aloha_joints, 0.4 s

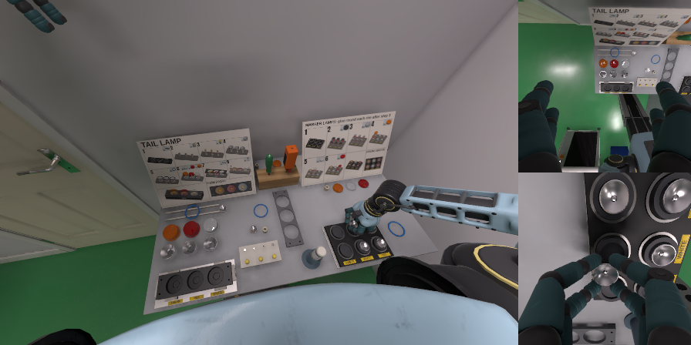R joints 53 93 -99 118 -114 49 34, 283 -408 72, 0 0 -100, -100 1 0, 7, tips 19 -11 130, 19 13 131, -19 14 130, -19 -12 131. L joints 148 24 -135 48 -43 115 -77, 489 284 647, 0 0 -100, 0 -100 0, 112, tips 19 66 131, 19 -66 131, -19 -66 131, -19 66 131. Torso joints 873. Base. Head -10 54. Camera 124 -15 713, 58 -11 -81, -18 -98 0
[2.585, 0.417, -2.352, 0.836, -0.749, 2.010, -1.335, 1.00, 0.019, 0.066, 0.131, 0.019, -0.066, 0.131, -0.019, -0.066, 0.131, -0.019, 0.066, 0.131, 0.933, 1.617, -1.732, 2.056, -1.989, 0.862, 0.599, 0.07, 0.019, -0.011, 0.130, 0.019, 0.013, 0.131, -0.019, 0.014, 0.130, -0.019, -0.012, 0.131, 0.873, 0.000, 0.000, 0.000, -0.183, 0.942]

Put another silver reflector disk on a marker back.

[2.586, 0.417, -2.352, 0.838, -0.750, 2.009, -1.335, 1.00, 0.019, 0.066, 0.131, 0.019, -0.066, 0.131, -0.019, -0.066, 0.131, -0.019, 0.066, 0.131, 0.909, 1.638, -1.750, 2.035, -1.997, 0.818, 0.572, 0.00, 0.018, -0.008, 0.129, 0.019, 0.009, 0.129, -0.019, 0.010, 0.129, -0.019, -0.008, 0.129, 0.873, 0.000, 0.000, 0.000, -0.182, 0.941]
